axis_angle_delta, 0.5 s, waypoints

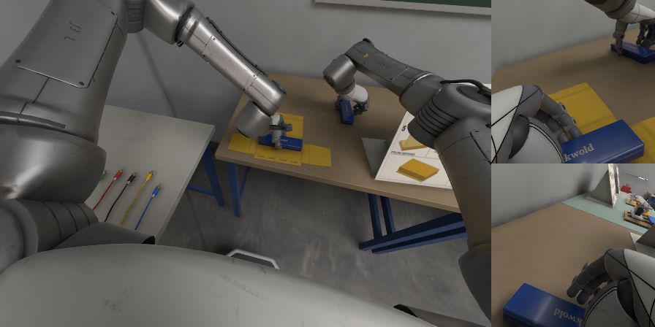R 837 -263 26, 32 -5 -94, 3 -100 7, 58, tips 12 13 134, 25 88 135, 6 88 135, -11 88 131. L 582 -9 26, 6 -37 -93, -100 -1 -6, 40, tips 14 -20 134, 25 -76 135, 6 -76 135, -11 -76 131. Base. Camera 127 16 510, 55 13 -83, 23 -97 0

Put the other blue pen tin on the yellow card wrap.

right position: 0.0 0.0 -0.3; gripper: 3.9; thumb: 0.1 1.0 0.0; index: 0.0 -0.9 0.0; middle: 0.0 -0.9 0.0; ring: 0.0 -0.8 0.0
left position: 0.0 0.0 -0.3; rotation: -0.11 -0.97 0.21 0.1; gripper: 4.2; thumb: 0.0 0.1 0.0; index: 0.0 -0.1 0.0; middle: 0.0 -0.1 0.0; ring: 0.0 -0.1 0.0
base: 0.0 0.0 0.0
